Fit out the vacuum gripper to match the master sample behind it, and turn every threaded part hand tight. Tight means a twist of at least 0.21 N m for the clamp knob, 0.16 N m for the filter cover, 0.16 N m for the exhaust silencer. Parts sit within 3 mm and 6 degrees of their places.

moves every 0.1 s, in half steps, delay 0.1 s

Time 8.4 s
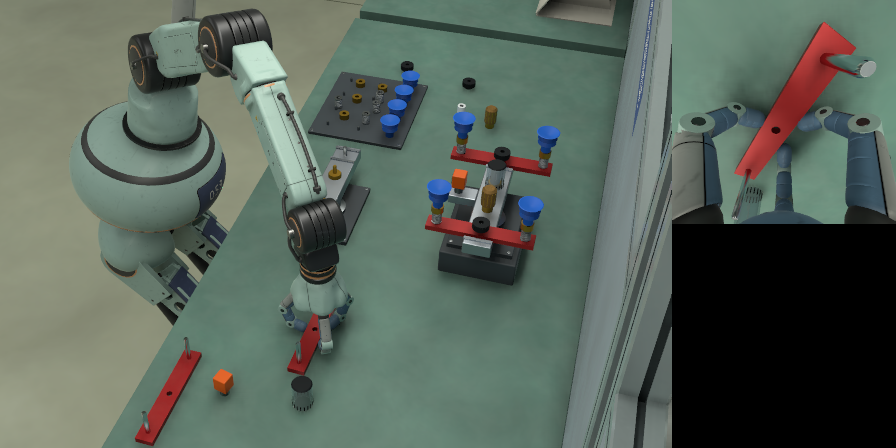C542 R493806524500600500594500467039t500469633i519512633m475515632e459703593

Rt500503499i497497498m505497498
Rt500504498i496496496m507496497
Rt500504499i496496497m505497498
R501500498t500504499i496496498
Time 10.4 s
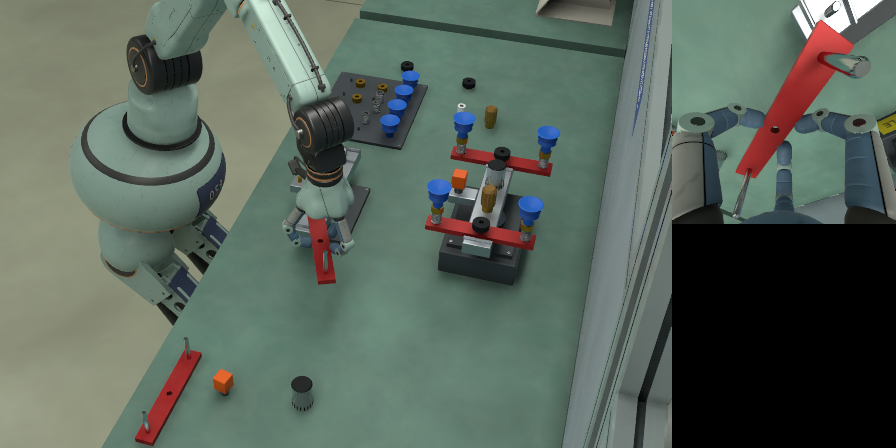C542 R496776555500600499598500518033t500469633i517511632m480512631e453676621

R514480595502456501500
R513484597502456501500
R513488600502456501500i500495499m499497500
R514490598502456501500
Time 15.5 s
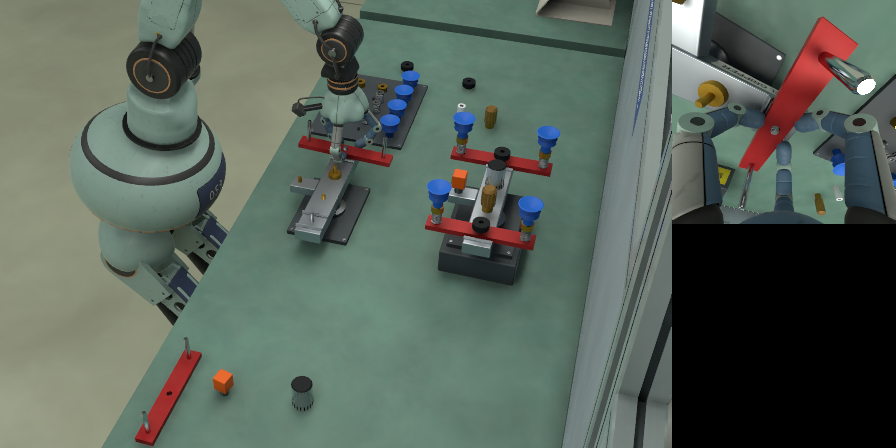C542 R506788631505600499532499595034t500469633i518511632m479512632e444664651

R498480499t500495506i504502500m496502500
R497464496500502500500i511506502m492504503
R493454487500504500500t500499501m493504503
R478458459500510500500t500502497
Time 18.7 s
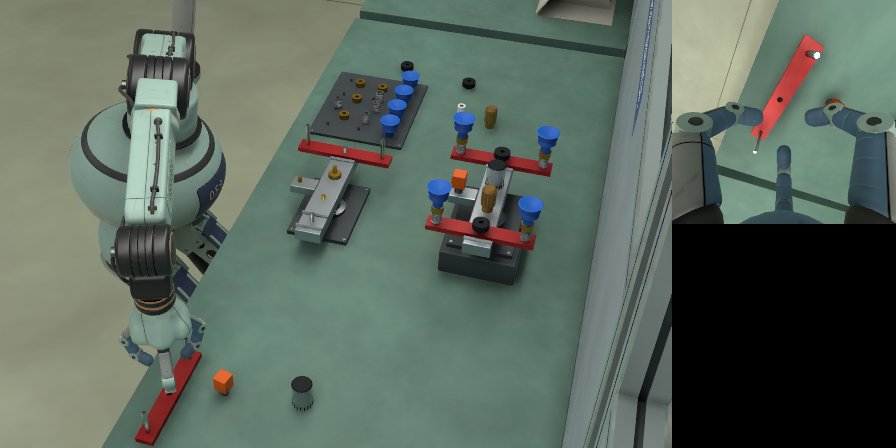C542 R434787490500600500595500469051t500467635i529517634m471517635e428713576

hold
R502502501
hold
hold
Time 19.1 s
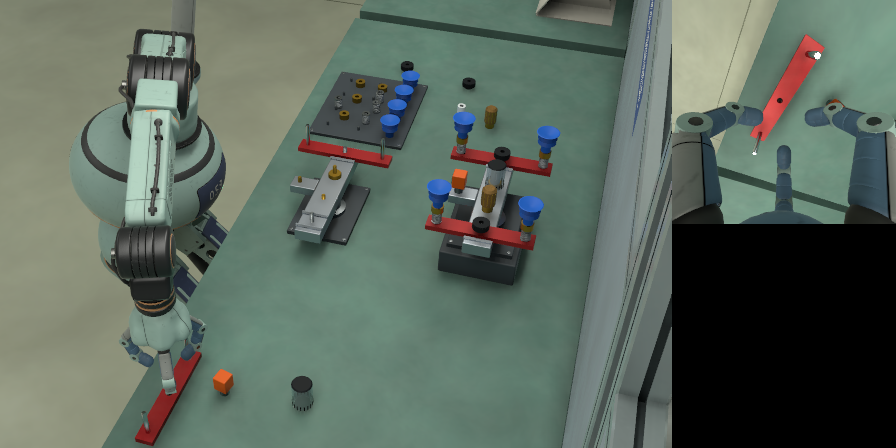C542 R434787490500600500595500469051t500467635i529517634m471517635e428713576

hold
R500512500
R500526500
R500542500
R500552500
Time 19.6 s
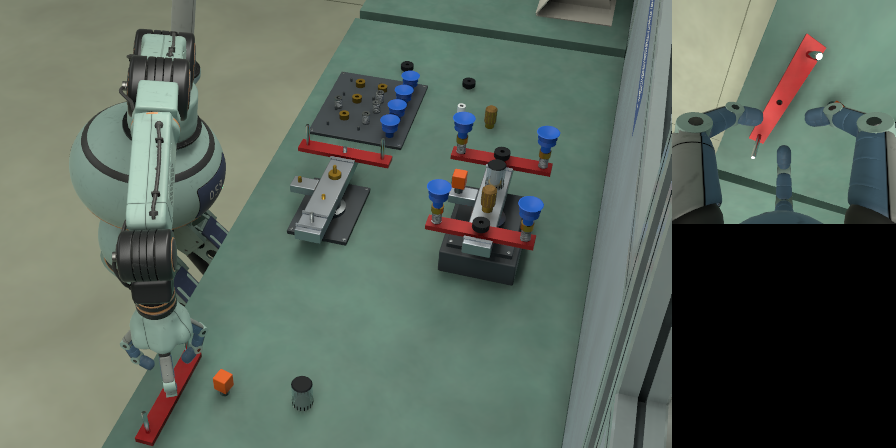C542 R434790490500600500595500469051t500467635i529517634m471517635e428714575

R500558500
R499556502
R499542502
R499526502
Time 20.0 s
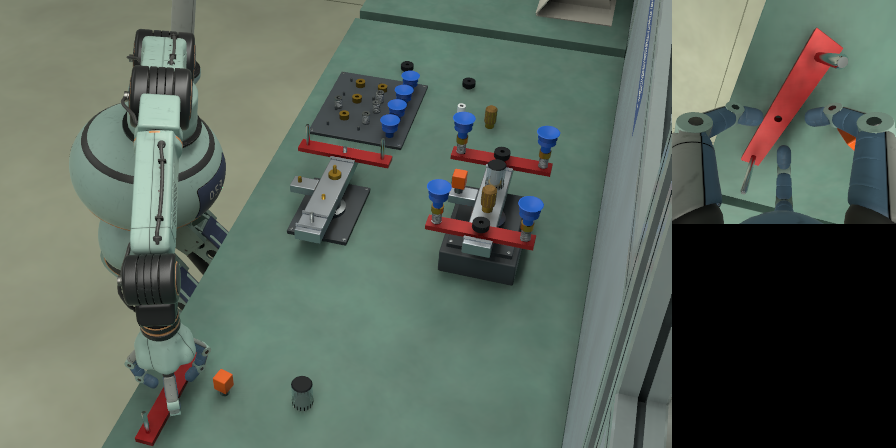C542 R434803490500600500595500469051t500467635i529517634m471517635e429718573

R500514500
R500506500
hold
Rt500499500
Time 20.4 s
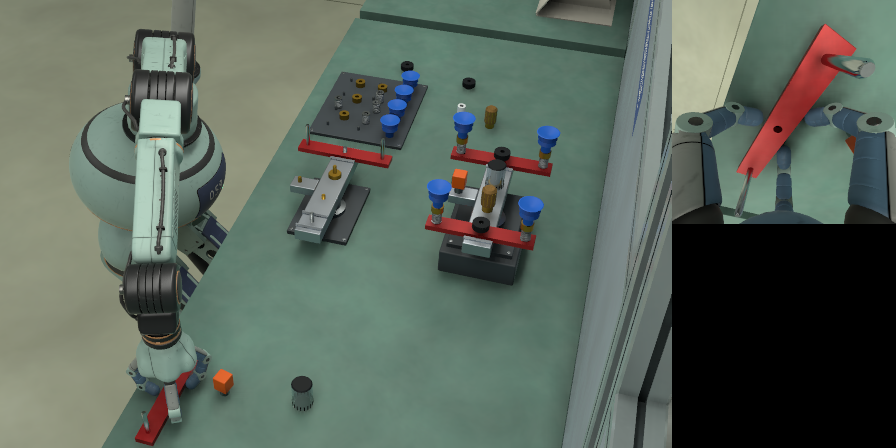C542 R434806490500600500595500469051t500466634i529517634m471517634e429719573

hold
Ri501500501
Rt500505498i496498498m504497498
R500504500
Rm504498498
R498502499i495497500m505497500
Rt500496501i496497500
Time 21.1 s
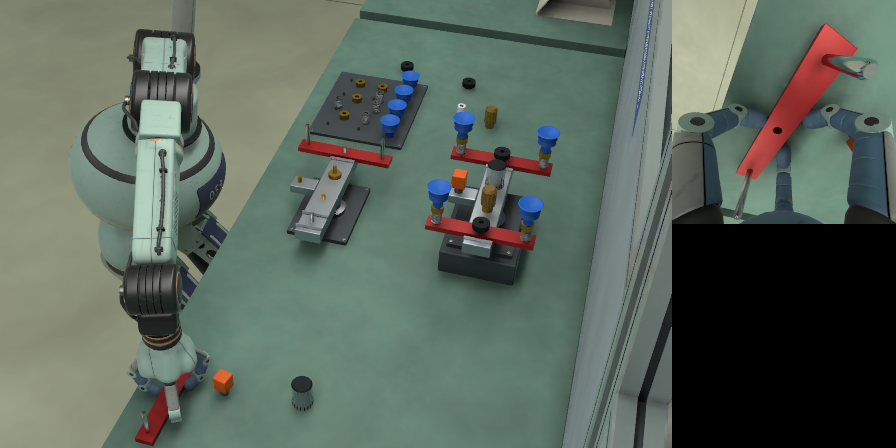C542 R434806490500600500595500469043t500470633i526515633m474515633e429719573

R500502500i501500500m504497500
R500504500t500497501i502501500m505497500
Rm505497500
R499504502
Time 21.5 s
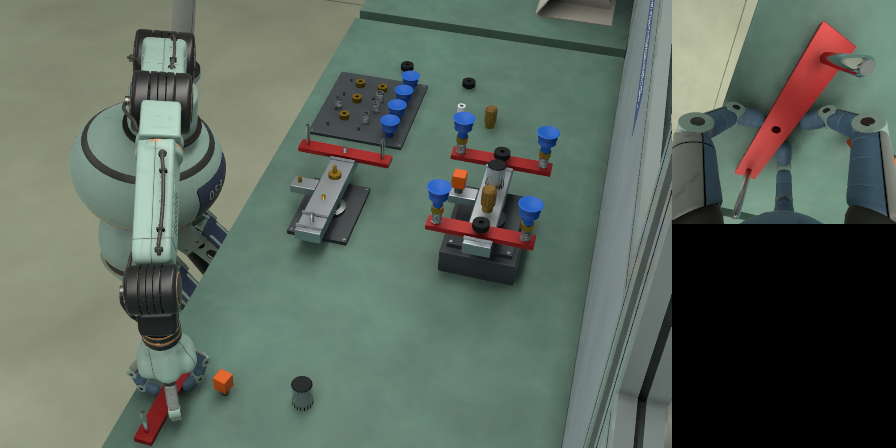C542 R434806490500600500595500469040t500468633i524514633m479512633e429719573

Rm505497500
Rt500502500i498498499m501499499
Rt500504498i495496497m503497497
Rt500505498i493496497m504497496
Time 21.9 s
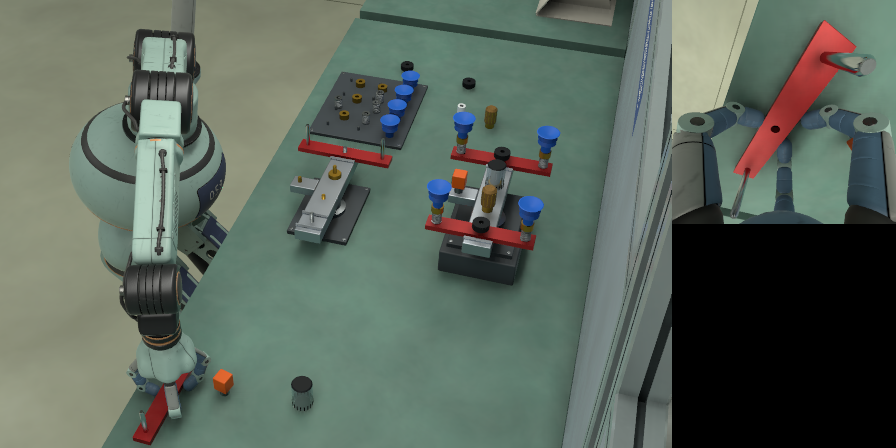C542 R434806490500600500595500469038t500468633i524514632m482511633e429719573

Rm504496497
Ri497498499
R503498499t500504499i499498500m503495498
R503494499
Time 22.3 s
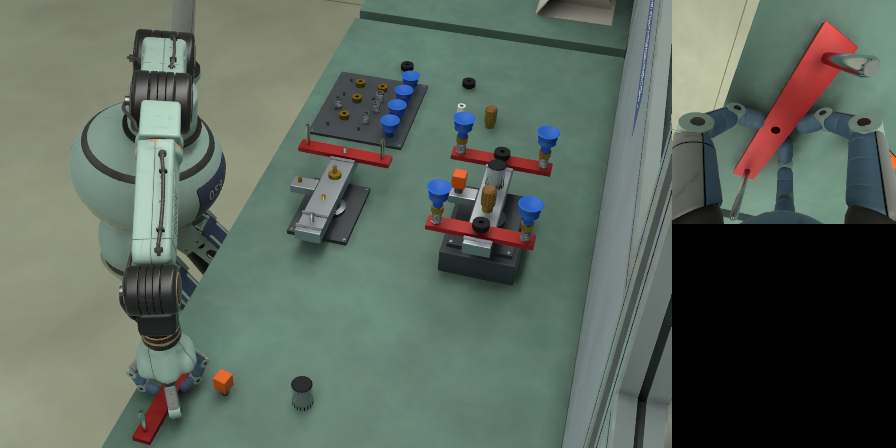C542 R434806490500600500595500469033t500469632i519512630m483511631e429719573

R500490500
R498484499
R500480500
R501474503500498500500
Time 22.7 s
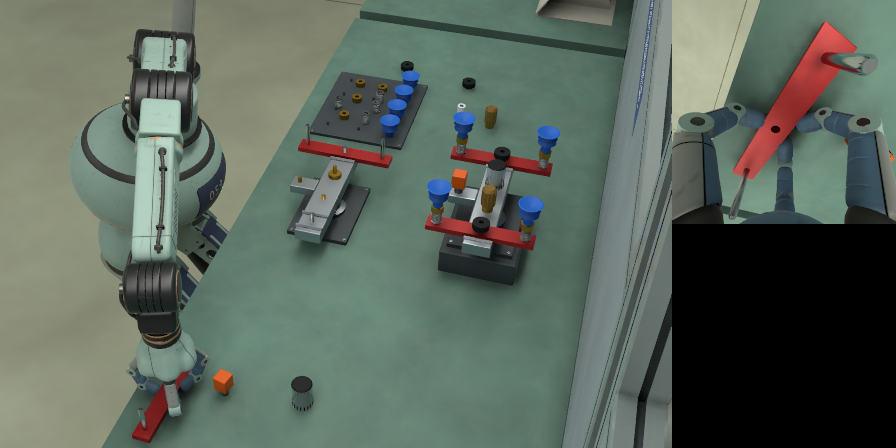C542 R434804490500600500595500469033t500469633i519512631m484511631e429718574

R503466506500494500500t500505498i500497499m501494498
R507458513500490500500
R518458530500484500500
R531460545500478500500
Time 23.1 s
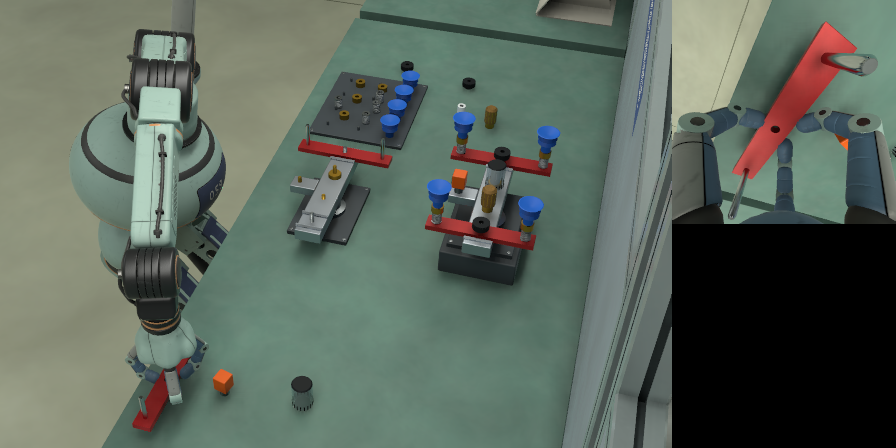C542 R435797492500600500597500475033t500469633i520512631m483511632e430710577

R540460562502472501500
R545464573502468501500
R550470578500464500500
R554472582502460501500
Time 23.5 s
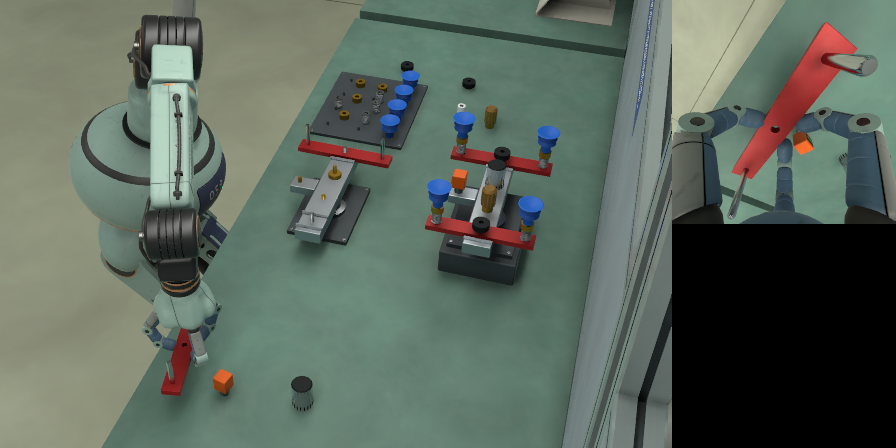C542 R443790504500600500600500494033t500469633i520512631m483511632e435698586

R553474584502458501500
R553478584502456501500
R553480584502454501500
R552480581503454499500
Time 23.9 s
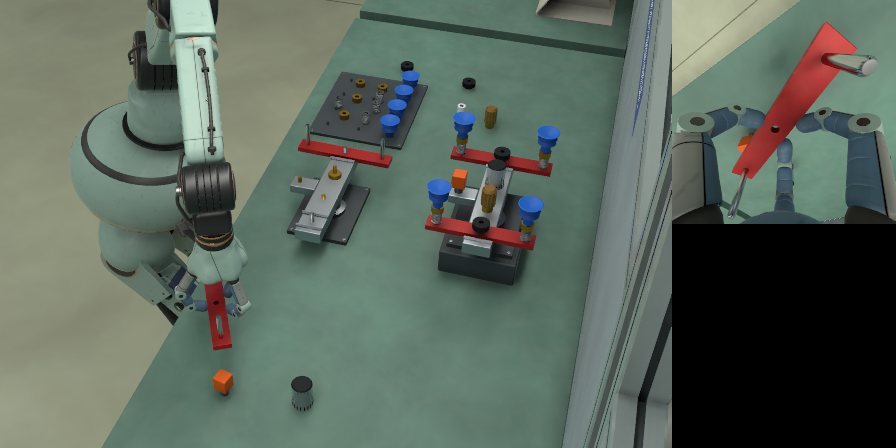C542 R454784523500600500596501526033t500469633i520512631m483511632e440684601

R553482584503452499500
R553484584500452500500
R555486585502454501500i501497499m501495499
R555486585503456499500
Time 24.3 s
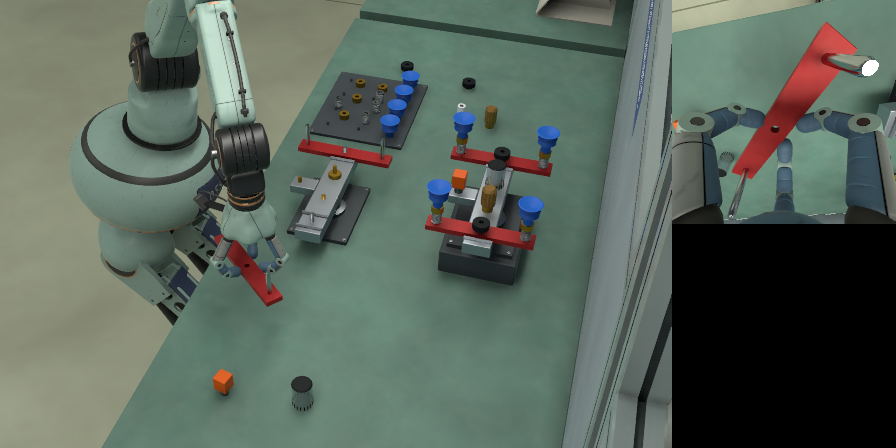C542 R467780544499600499578501562033t500469633i520512631m483511632e444674618

R554490587503456499500
R553492584500460500500
R555494585500464500500
R553496584503466499500
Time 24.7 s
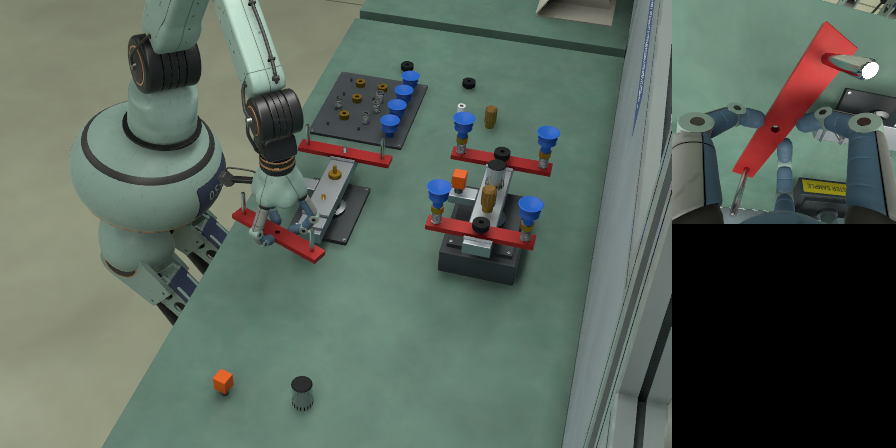C542 R479778564499600499554501584033t500469633i520512631m483511632e445669630

R548500572503470499500
R541504560503474499500
R526508541503480499500
R514510525500486500500
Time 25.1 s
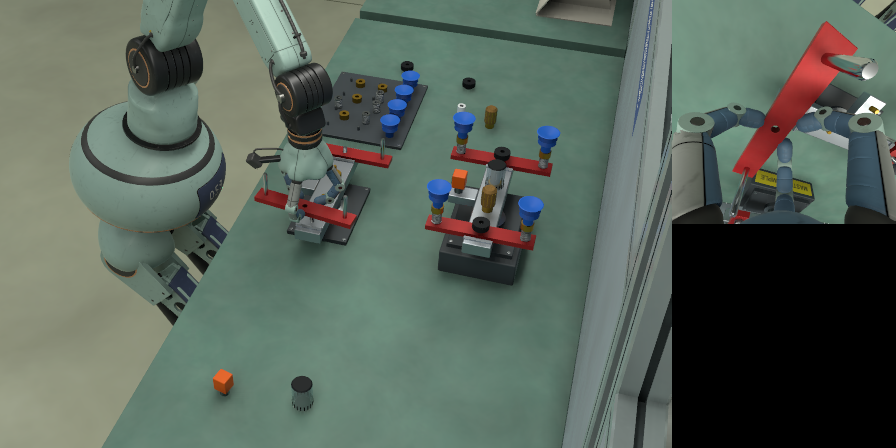C542 R489779579499600500534500594033t500469633i520512631m483511632e445667636

R506508510
R501506503
R500504500
R500502500
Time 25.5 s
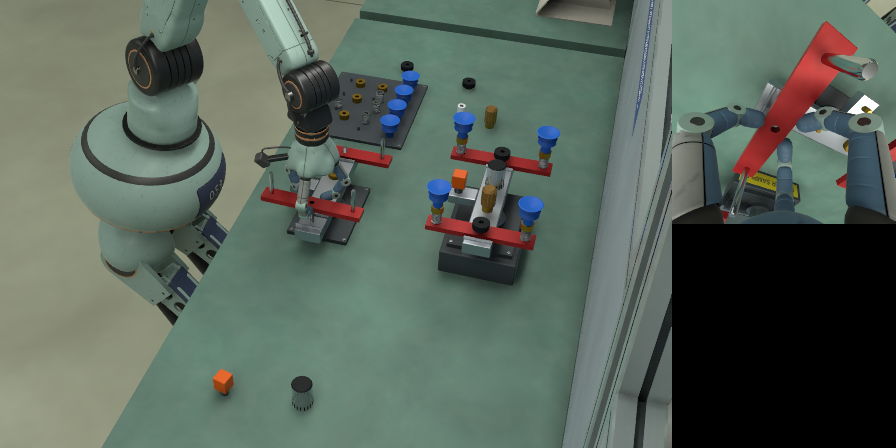C542 R490781581499600500530500595033t500469633i520512631m483511632e446667636

hold
R498500499
hold
hold
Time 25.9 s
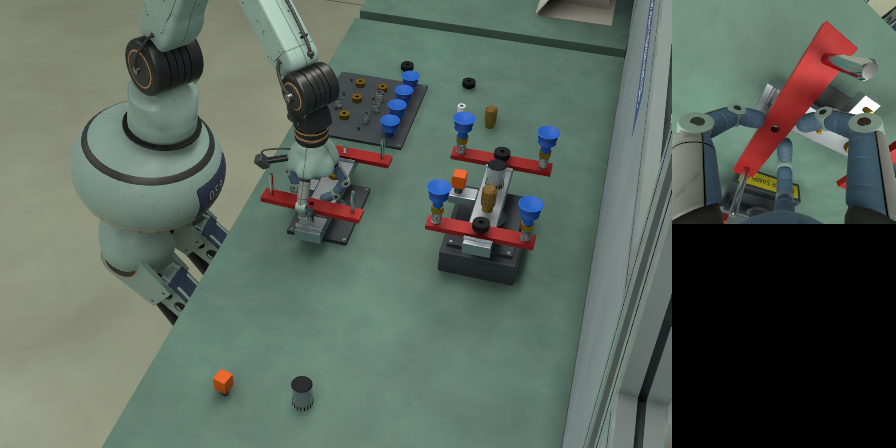C542 R490781581500600500530500595033t500469633i520512631m483511632e446667636

R499502502500498500500
R499508502500496500500
R501512503
R502512501
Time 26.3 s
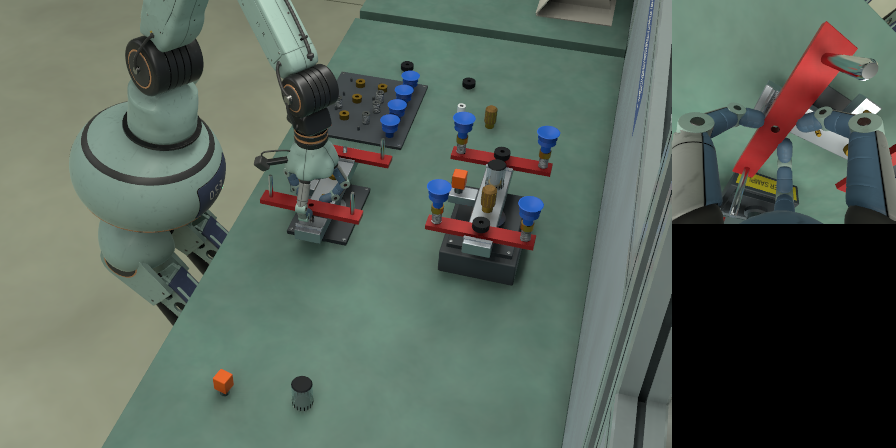C542 R489783581499600500529500596033t500469633i520512631m483511632e447668636

R500510500
R500510500
R500506500
R500502500
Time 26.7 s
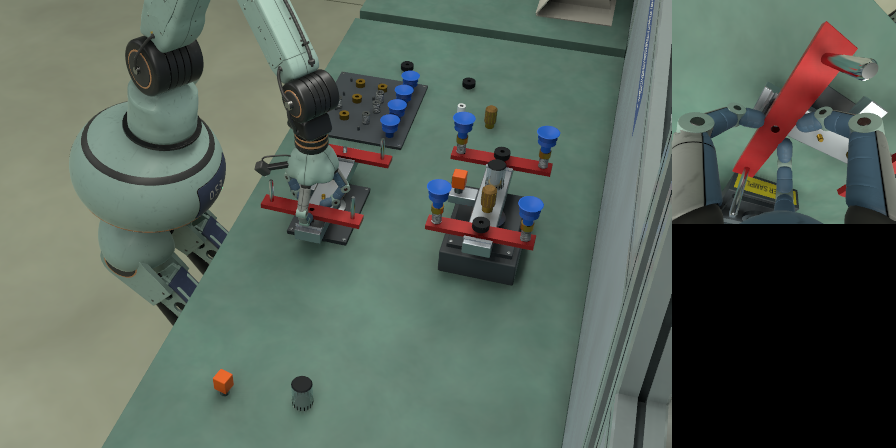C542 R490785581499600500529500596033t500469633i520512631m483511632e447668635

hold
R500500500
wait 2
R500504500
R500510500
R500512500
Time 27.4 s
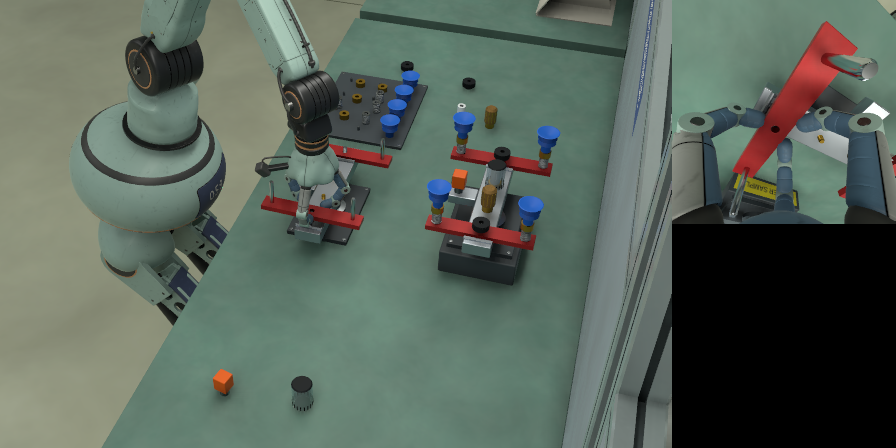C542 R490786581500600500529500596033t500469633i520512631m483511632e448669634

R499512502t500505497i501497500
R499508502
R500502500
hold
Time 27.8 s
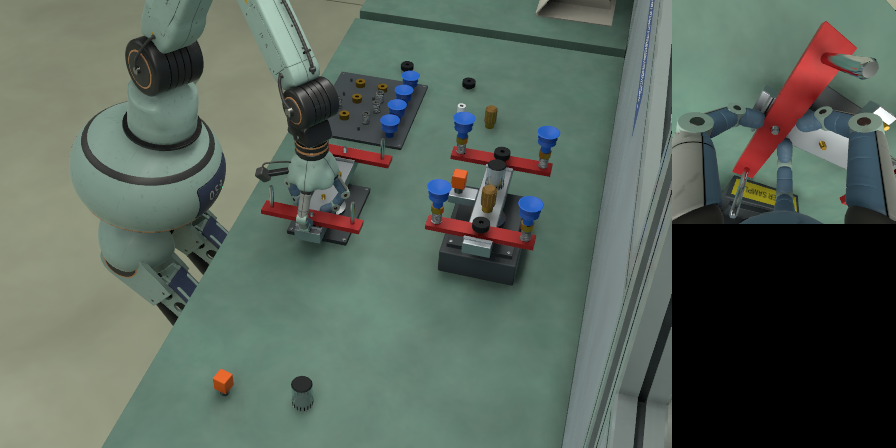C542 R489789581499600500529500596033t500469632i521511631m484511632e449669633

hold
R500500500t500503499i500499500m500497499
R500498500t500500501i499500500m501500500
R500490500t500498503i502501500m498501500
R499480502t500496505i504502500m496502500
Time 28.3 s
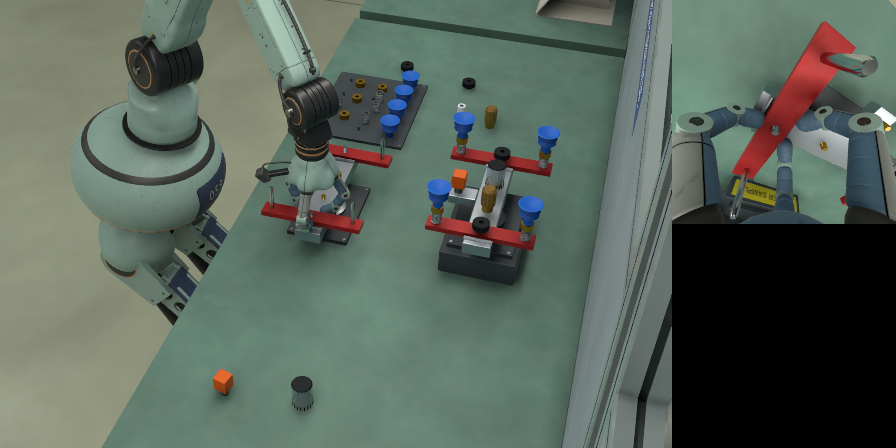C542 R490789581499600500529500596034t500468633i521512631m484511632e449669633

R501466507t500497505i508504503m489506500
R507458517t500499501i507504503m489506503
R517464545t500501498m491504503
R528476576i503502501m495502502
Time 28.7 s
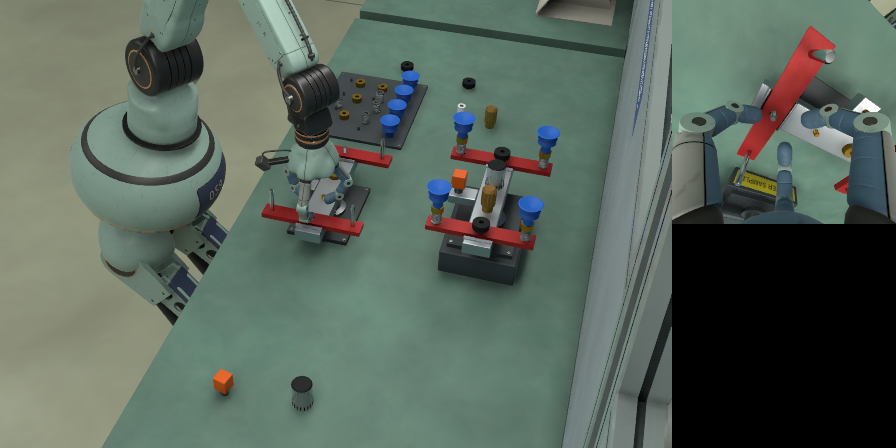C542 R491781584500600500529500596048t500465637i527515634m474516634e445666639

R534484595
R536488600
R538492601503498499500
R538494601
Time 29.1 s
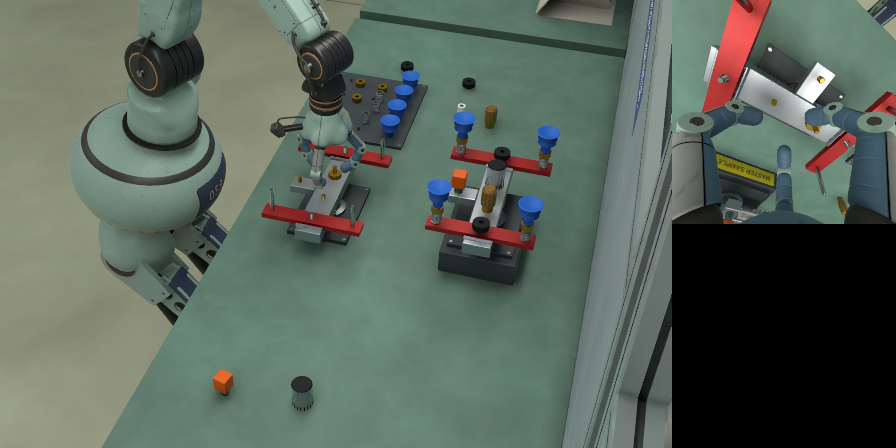C542 R497778602499600499529501596051t500466635i529517634m471517635e442664646

R539496602
R538498604
R538498604
R538500601
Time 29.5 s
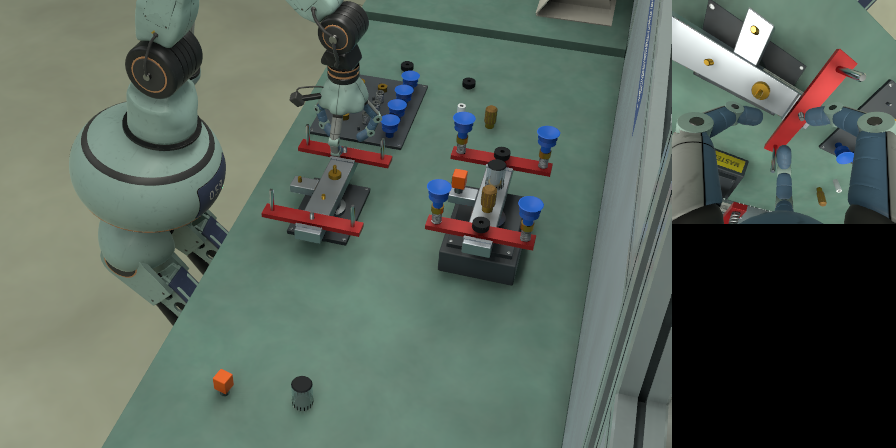C542 R505777625499600499528501596051t500466635i529517634m471517635e440663651

R538502601
R538504596
R530506581
R523508564
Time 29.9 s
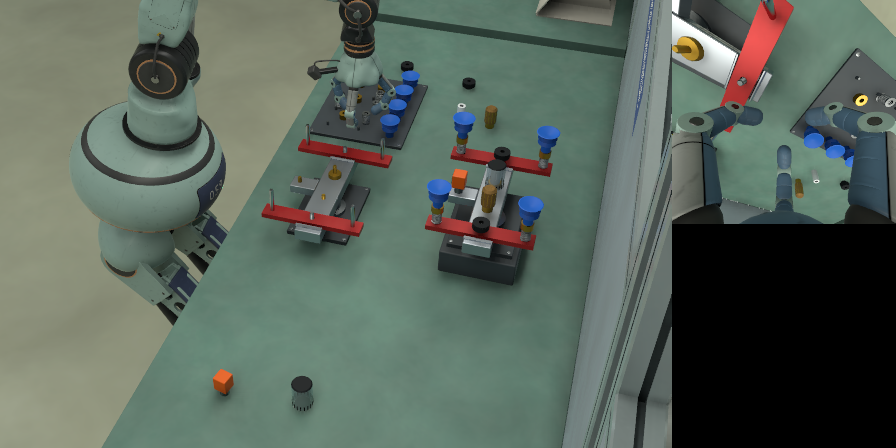C542 R513777647499600499528501596051t500466635i529517634m471517635e442663654

R515508540
R509506521
R504504509
hold
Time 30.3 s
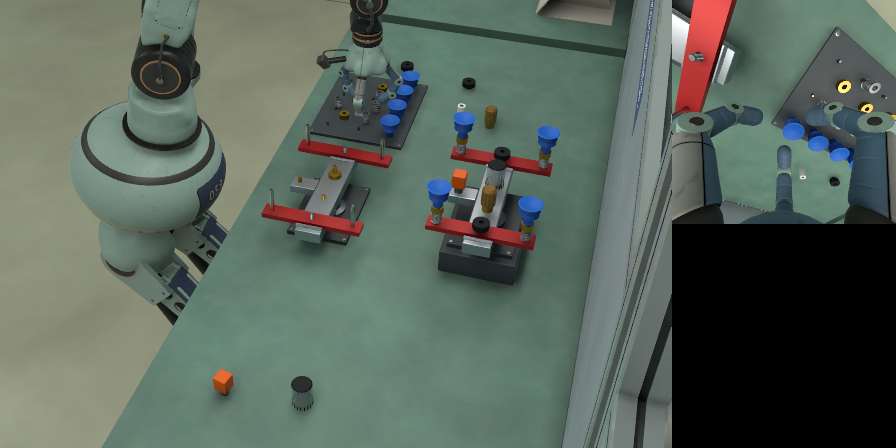C542 R516778657500600500528500596051t500466635i529517634m471517635e446664655

hold
hold
Rt500498501i502501502m498501501
Rt500488508i511507509m489506508
Rt500473512i526515513m474515513
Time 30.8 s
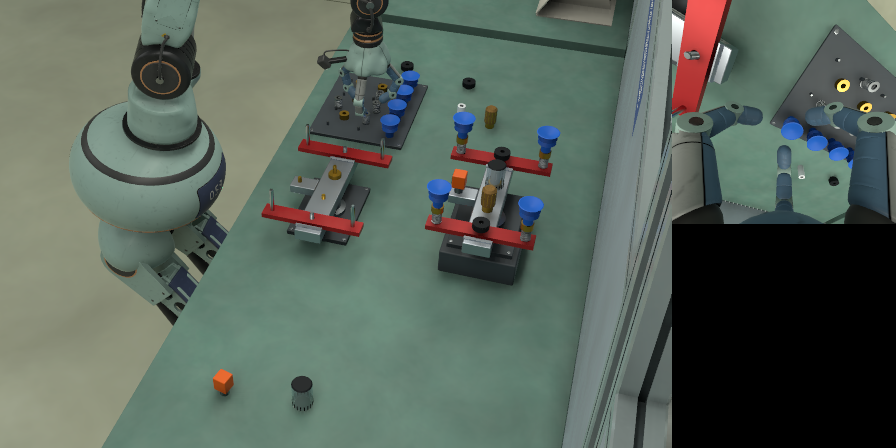C542 R516778657500600500528500596054t500465636i530517636m470518635e446664655

Rt500460510i535521510m464520510
Ri531518504m469518504
Rt500481500
Rt500490499
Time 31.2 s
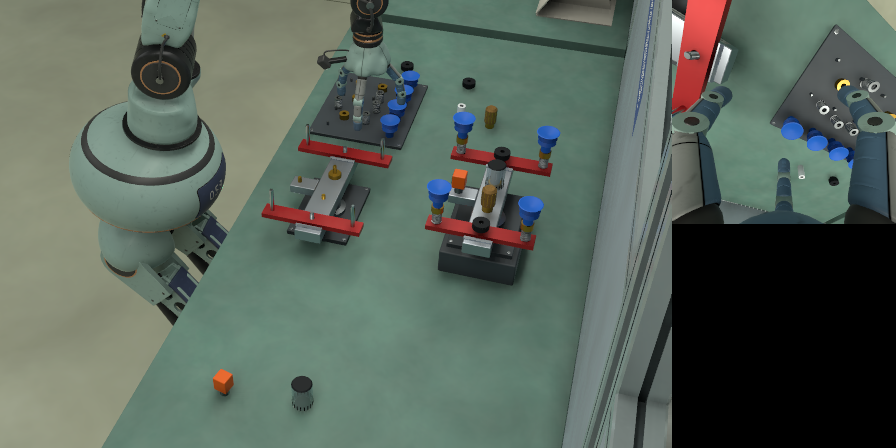C542 R516778657500600500528500596141t500424648i569540647m431540647e446664655

Rt500494499
hold
Rt500501500i498499500m502499500
R503500508t500513500i489494500m510494500
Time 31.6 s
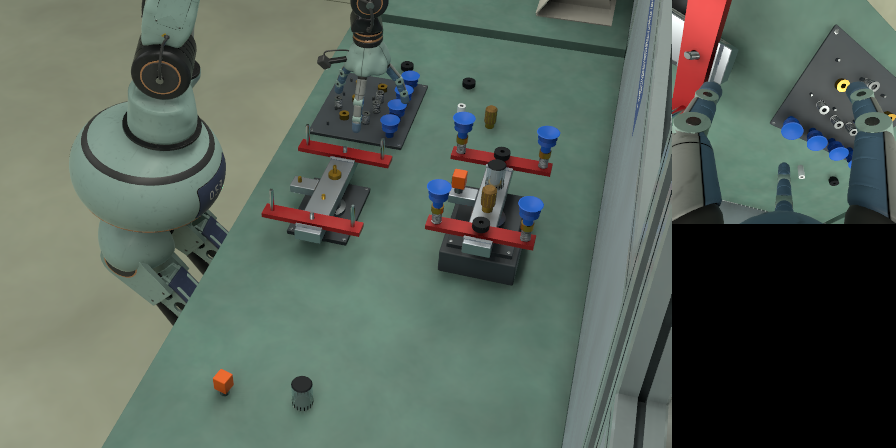C542 R516778657500600500528500596142t500418647i571541647m430541647e446664655

R506502519t500512500m510494500
R514502539t500510499i492495499m509495499
R520502556t500506499i492495499m509495499
R526504572t500506500i491495500m509494500
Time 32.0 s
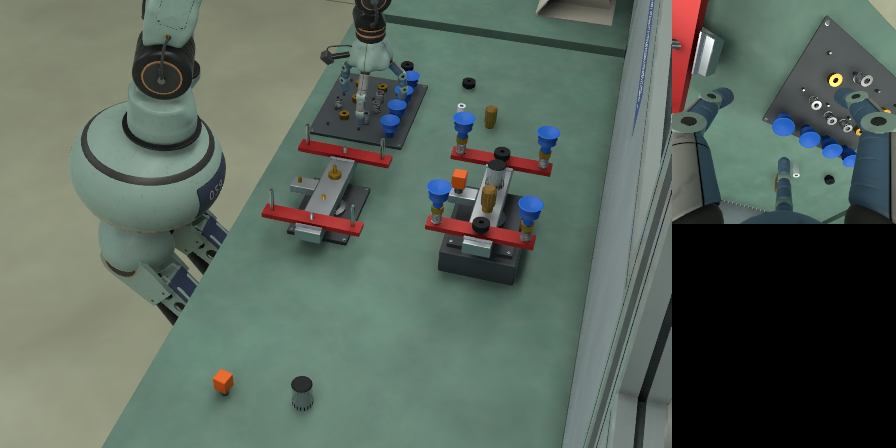C542 R519779665500600500528500596119t500432647i559534647m442534647e449665657

R530506581t500505500i490494500m510494500
R531506584t500506500i490494500m511494500
R532508586t500507500i491494500m510494500
R532510586t500508500i490494500m511494500
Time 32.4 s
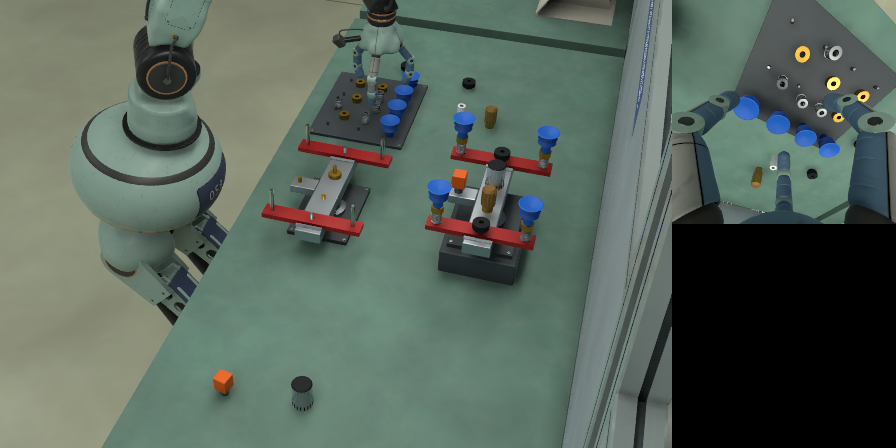C542 R524780681499600500528500596098t500438647i548528647m453527647e455668661

R532510586t500508500i490494500m511494500
R529510587t500508500i490494500m510494500
R529512587t500509500i489494500m510494500
R530514586t500509500i489494500m510494500
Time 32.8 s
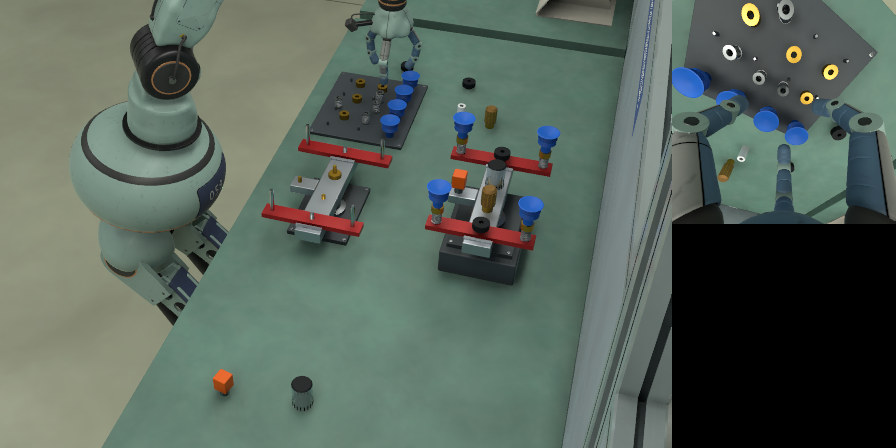C542 R532782703499600500528500596071t500450647i536520647m466520647e465674671

R532516586501498498500t500511500i495497500m504497500
R531518584t500512500i495497500m504497500
R530522586t500512500m502499500
R528528576t500503499i494497498m506497499
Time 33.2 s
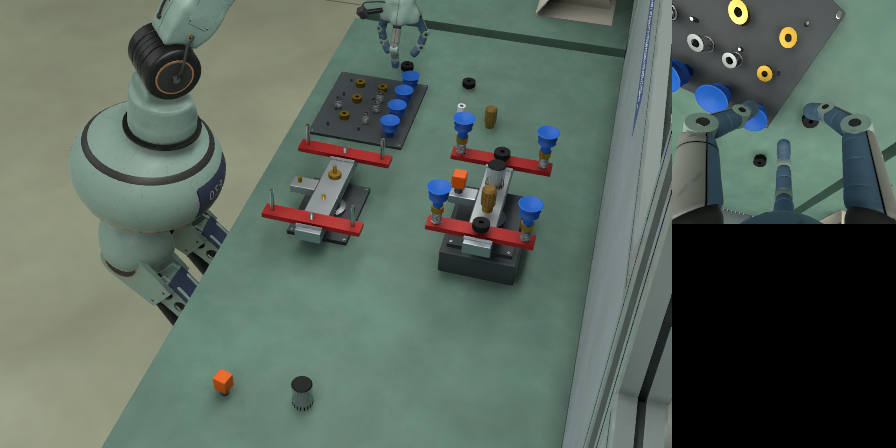C542 R538786722500600499527501596051t500463647i528516647m472516647e473683682

R524530562t500501500i499499500m501500500
R516528542t500505499i494497498m505497498
R509524523t500514497i486492495m513492495
R504514509t500504500i501501500m499501500
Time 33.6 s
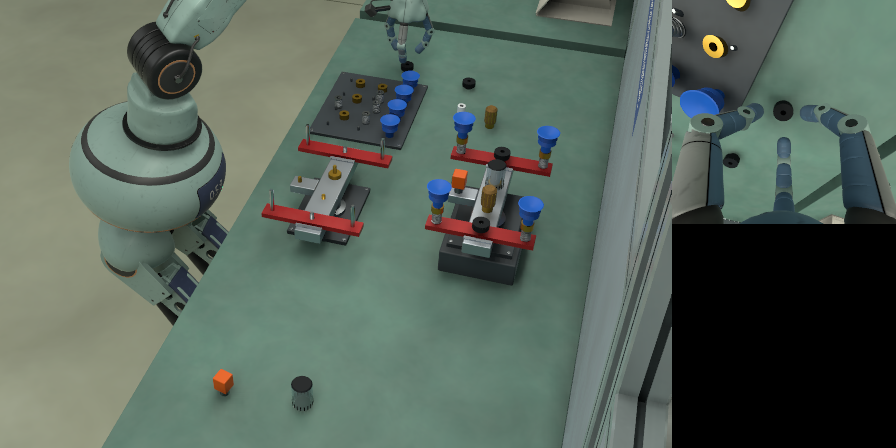C542 R542793732500600500527500596038t500470646i522513645m478513645e478690689

R501508503
R500504500i509505503m492505503
hold
hold
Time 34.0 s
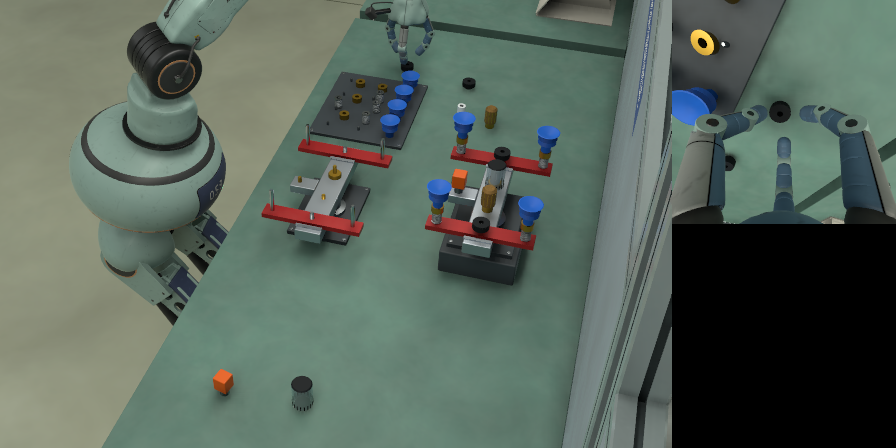C542 R542794733500600500527500596044t500470646i526515646m474515646e479691689

R502508496
R504516493
R502520492
R501520494
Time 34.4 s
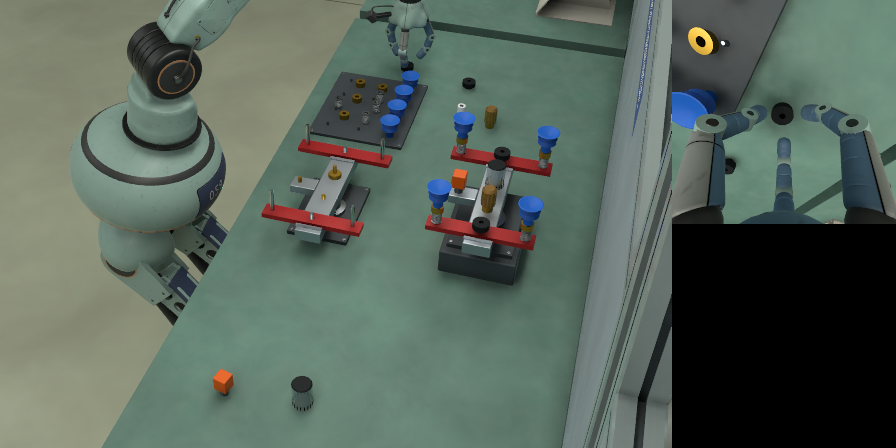C542 R543797732500600500527500596045t500469646i527515647m474515647e480691689

R502520496
R501520498
R500514500
R500508500
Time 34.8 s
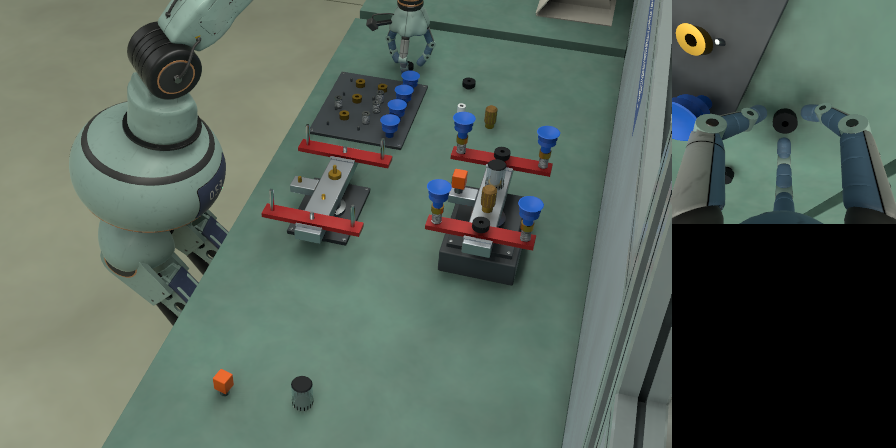C542 R543800731500600500527500596045t500469646i527515647m474515647e481693689

hold
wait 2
Rt500505500i496498500m504497500
R499502502
Ri496498500
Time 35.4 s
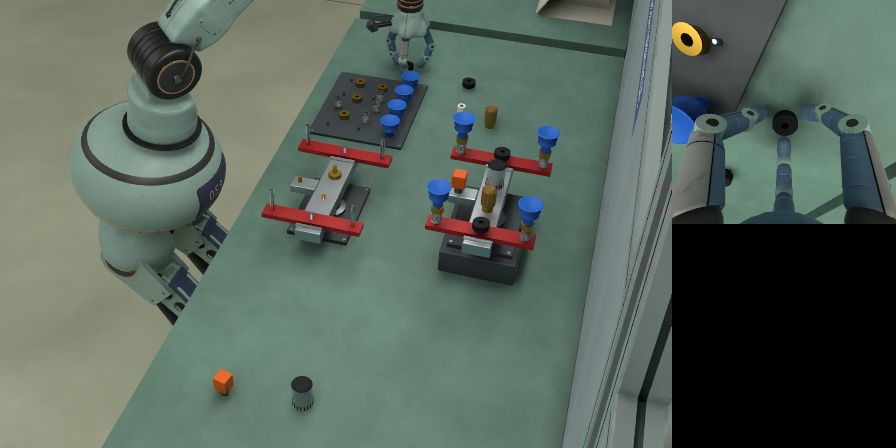C542 R543801731500600500527500596041t500472646i525515647m475514647e481693689

Rt500505500i496498500m504498500
Ri496498500m504498500
Rt500504500i496497500m504498500
Rt500505500i496497500m504498500
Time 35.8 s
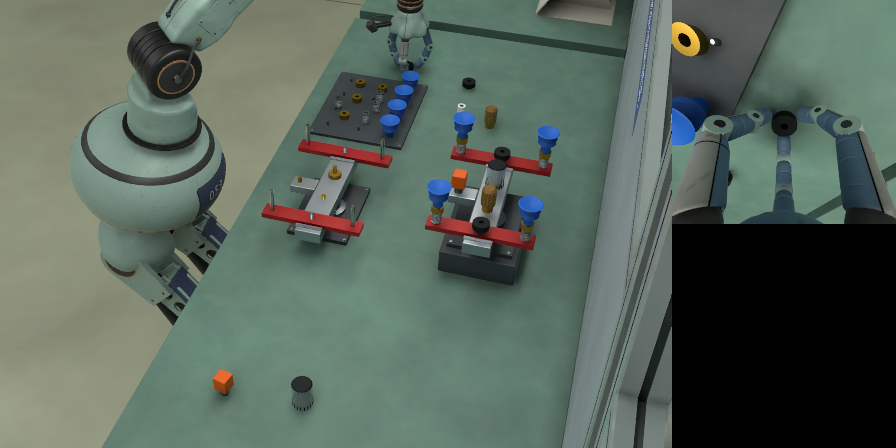C542 R543801731500600500527500596030t500477646i521512647m480512647e481693689

Ri496497500m504498500
Rt500502499i496498498m504498498
Rt500509495i487493493m513492493
Rt500516492i478488487m521488487
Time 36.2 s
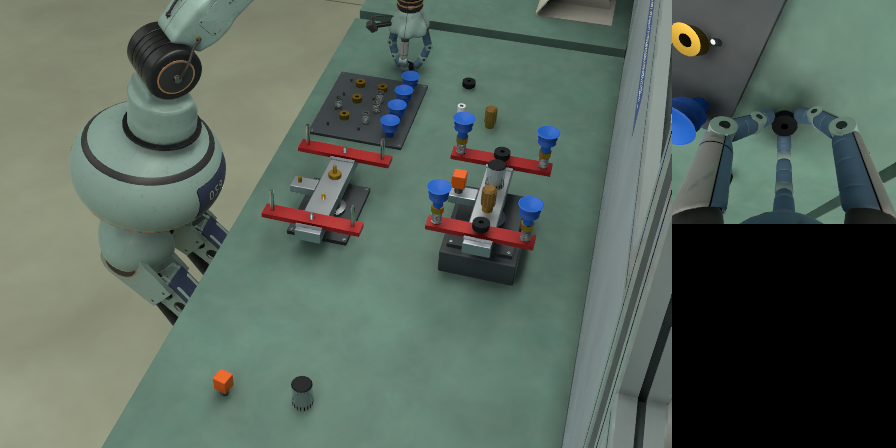C542 R543801731500600500527500596026t500479647i519511647m482511647e481693689

Rt500519491i476487486m523487486
R501496498i477487486
R501490498
R497476496t500517491
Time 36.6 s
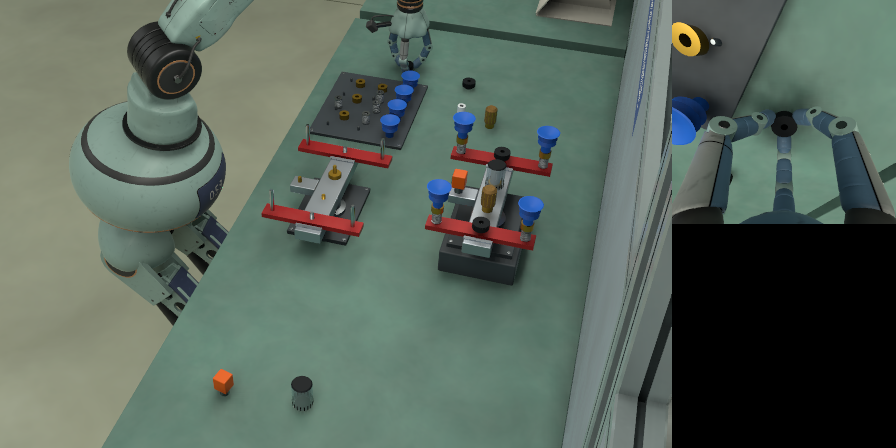C542 R543801731500600500527500596023t500481646i518510646m483510646e481693689

R494460490500498500500
R487448468
R480442447499496502500
R472444424499496502500
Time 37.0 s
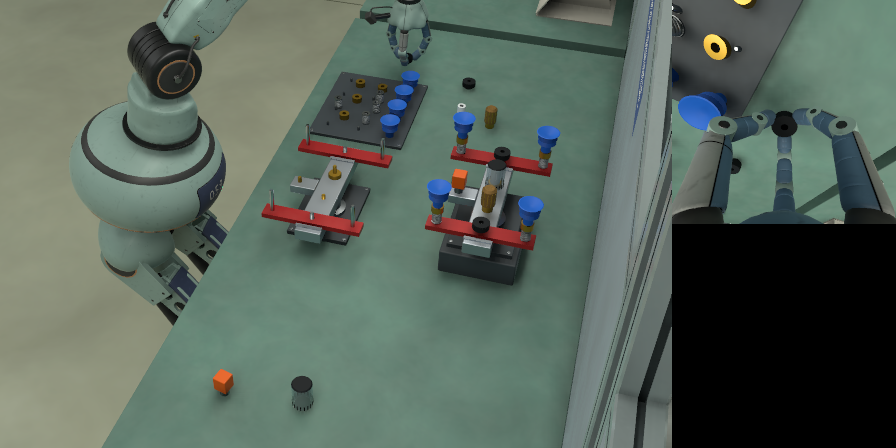C542 R541791726500600500526500597023t500481646i518510646m483510646e476685684

R466448405500496500500
R462460396500494500500
R459468393499494502500
R457474392499494502500i477489487m521485487
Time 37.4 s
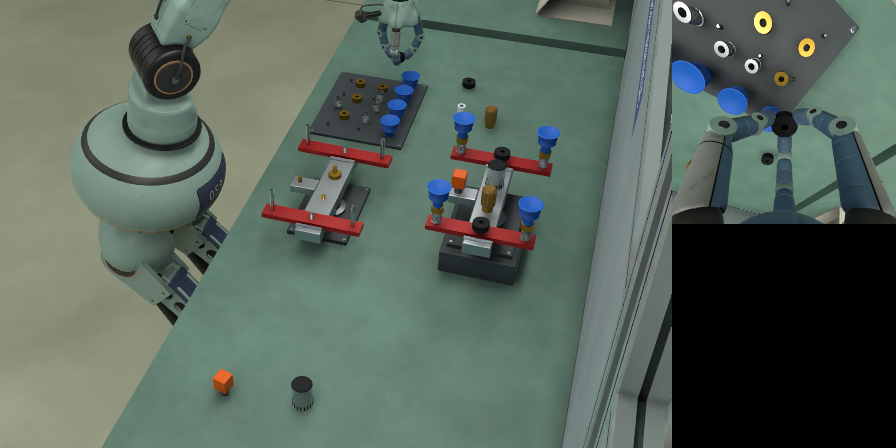C542 R534782708501600501522499597023t500481645i518510646m483511646e467676673

R457480392499494502500
R457484392497494501500
R458484390497494501500
R457486387499492502500
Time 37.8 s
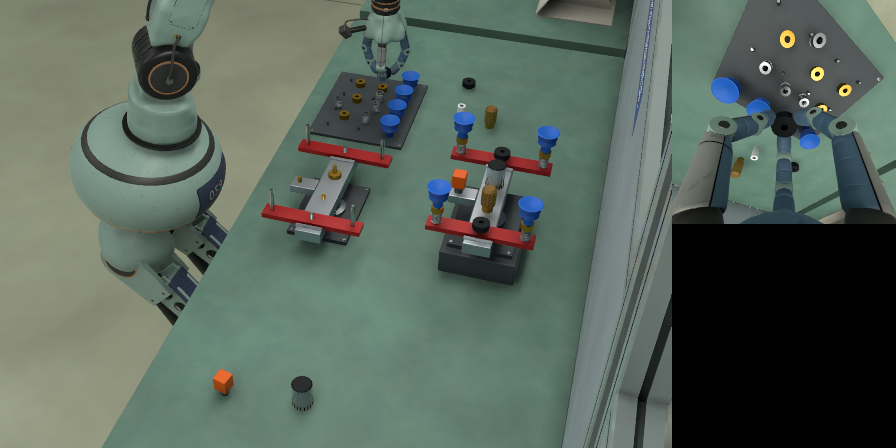C542 R524777681500600501517499598023t500481645i517510646m483510646e452666660

R456490389499494502500
R456492389497494501500
R458496390497494501500
R457498387497494501500
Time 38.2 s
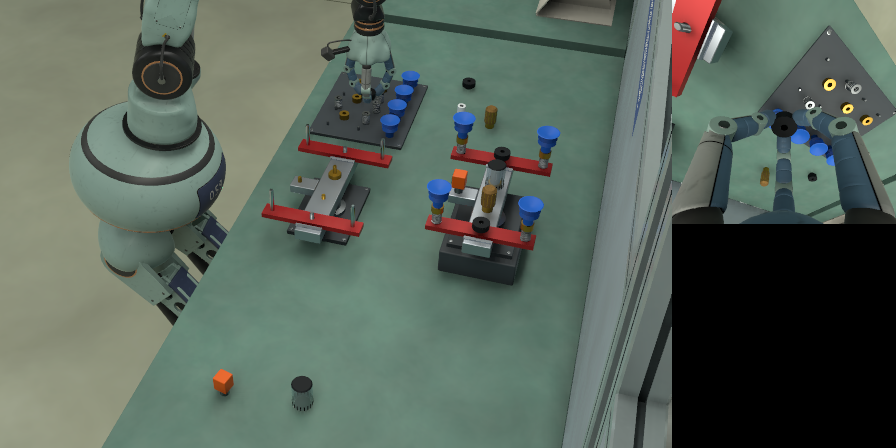C542 R515774657500600501512499599023t500481645i517510646m483510646e442663655

R458500390497496501500
R464504405497496501500
R472506424497496501500
R483508451
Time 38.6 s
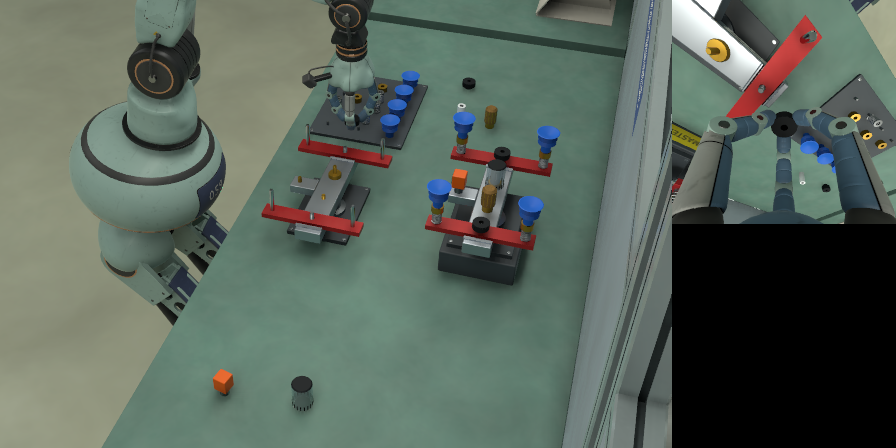C542 R507775635500600501509499600023t500481645i517510646m483510646e438662653

R489510469497498501500
R494508486
R500506496
R501506498499500502500
